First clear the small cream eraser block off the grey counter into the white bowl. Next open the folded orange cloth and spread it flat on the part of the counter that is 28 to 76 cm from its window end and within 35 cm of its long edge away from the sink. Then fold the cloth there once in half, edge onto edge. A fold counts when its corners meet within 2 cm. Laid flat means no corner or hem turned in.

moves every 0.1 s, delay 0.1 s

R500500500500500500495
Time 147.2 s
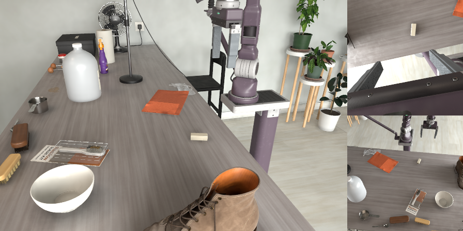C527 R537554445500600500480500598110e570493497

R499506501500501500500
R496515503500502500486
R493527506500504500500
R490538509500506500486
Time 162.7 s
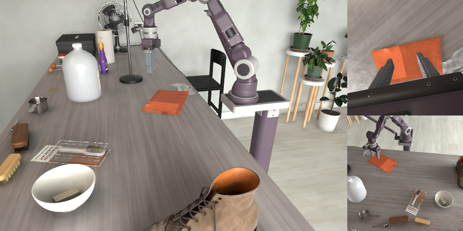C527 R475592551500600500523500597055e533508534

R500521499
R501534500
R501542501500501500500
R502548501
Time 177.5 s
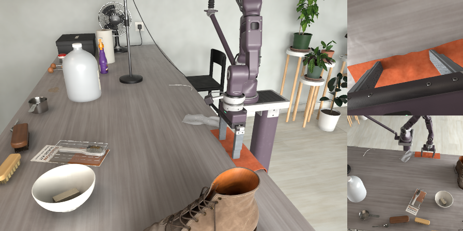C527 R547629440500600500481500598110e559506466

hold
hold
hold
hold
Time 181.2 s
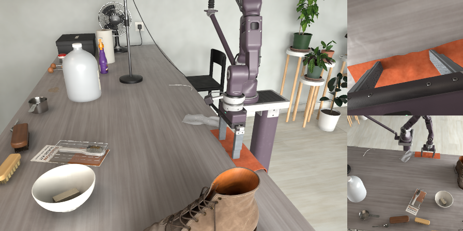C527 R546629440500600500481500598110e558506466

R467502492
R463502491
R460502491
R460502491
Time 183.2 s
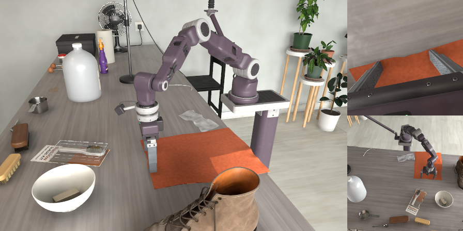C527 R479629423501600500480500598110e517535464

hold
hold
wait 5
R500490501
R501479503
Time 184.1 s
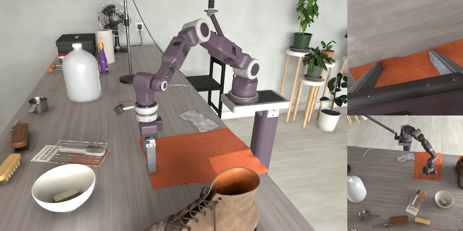C527 R479629423501600500480500598110e517535464

R505466510
R510461521500502500500
R516466535500505500500
R521475546501507500500
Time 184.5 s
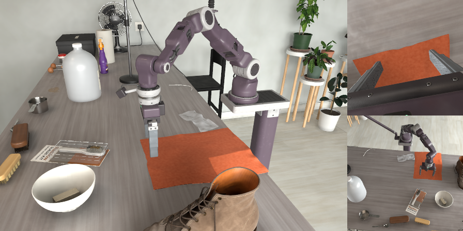C527 R482615429500600499482501598110e521526469

R524483552501507500500
R525486555501507499500
R525488555501507499500
R525488555501507499500
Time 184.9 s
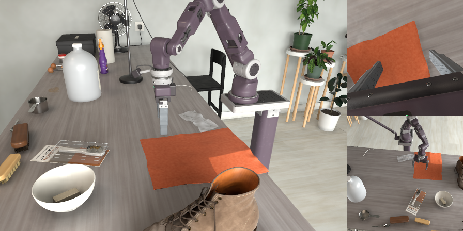C527 R491609449500600499491501600110e531510482

R525488555501508499500
R525488555501508499500
R525489554501507499500
R524489554501507499500
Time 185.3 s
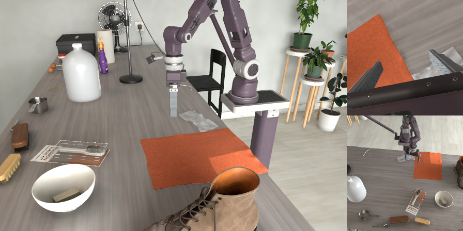C527 R500604471499600499501501600110e543500494

R525488555501507499500
R524488553501507499500
R521490546501506500500
R517492537501505499500
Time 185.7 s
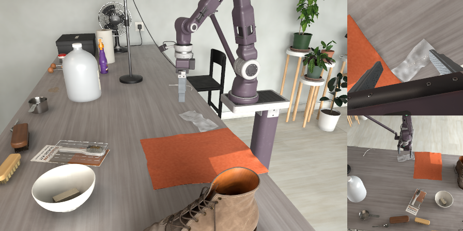C527 R510599492499600499511502599110e557495504

R511495522
R504498509
hold
R500500501501501500500
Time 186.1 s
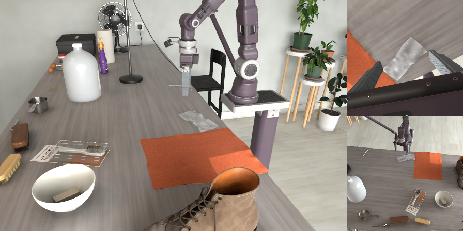C527 R513597500500600499514501599110e563493506

hold
R500500500
hold
R501502500500501500500
R502504500500505500500
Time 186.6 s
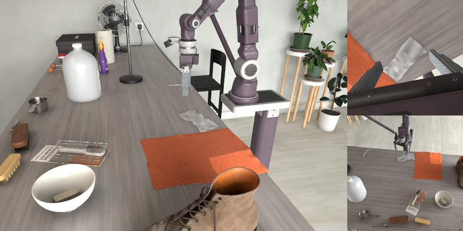C527 R513597500500600500515500599110e563493506

R503508499500510500500
R504511499500514500500
R506513499500517500500
R507514498500519500500
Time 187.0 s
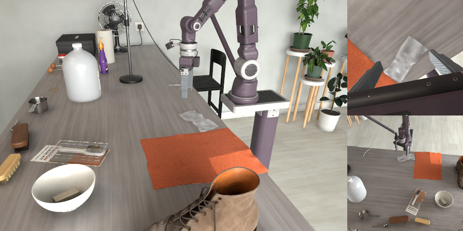C527 R514600500500600500526500596110e562493506

R507515498500520500500
R507515498500520500500
R507515498500520500500
R506515498500520500500
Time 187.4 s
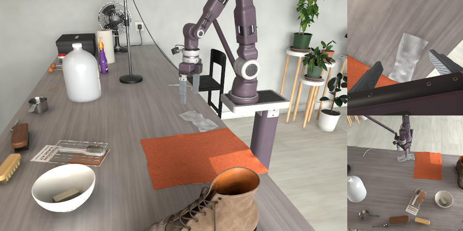C527 R517607499500600500552500586110e559494505

R506515499500520500500
R507515499500520500500
R507515498500520500500
R506515498500519500500
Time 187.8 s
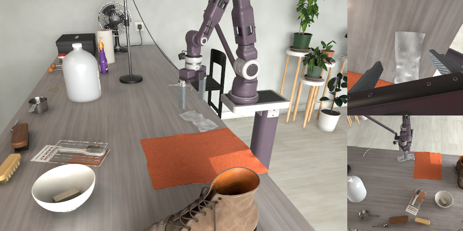C527 R520613498500600501574500567110e555495503

R505514498499517500500
R504513499499513500500e488505487
R503515499500509500500e486507480
R502519499e480511475
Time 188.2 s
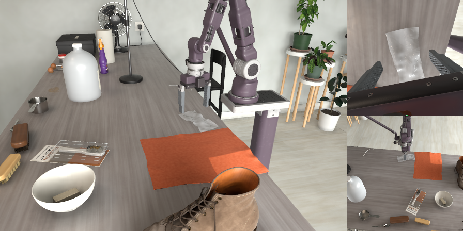C527 R522619498500600500588500548110e551497499

R501521500e476513478
R500520501e476514484
R500515501
R500508501
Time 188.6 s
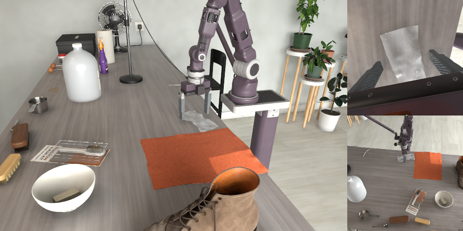C527 R522627498500600500589500545110e542502490

hold
R500500500
R500500499500500500460
R500500500500500500460
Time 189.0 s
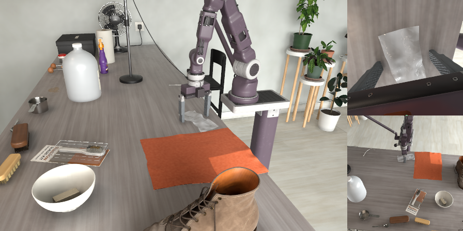C527 R522629498500600500589500545110e539503490

R500500500500500500460
hold
R500500500500500500460
hold
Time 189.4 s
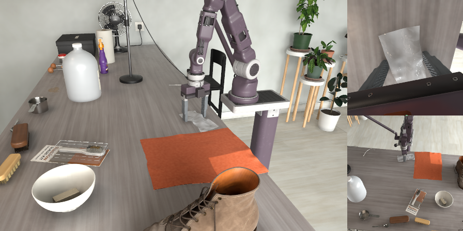C527 R522629498500600500589500545071e539503489

hold
hold
hold
R500500500500500500490
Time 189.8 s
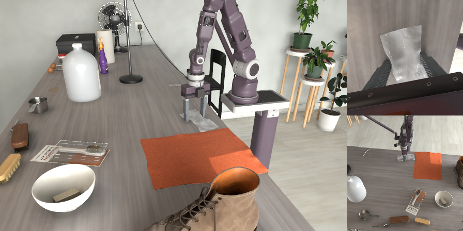C527 R522629498500600500589500545070e539503489

hold
hold
hold
hold
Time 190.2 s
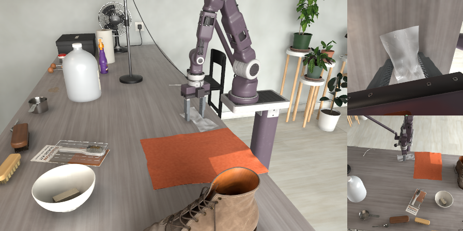C527 R522629498500600500589500545060e539503489

hold
hold
hold
R500500500500500500503
